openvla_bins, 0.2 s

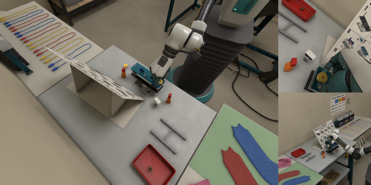R 105 -57 634, 5 48 88, -70 65 -32, 9, tips 14 30 124, 16 64 125, 7 44 69, -10 41 61, -21 40 55. Base. Camera 630, 2 -50 -87

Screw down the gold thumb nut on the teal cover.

128 127 128 132 168 201 0 128 128 128 128 128 128 128 128 127 128 128 127 128 128 127 128 128 128
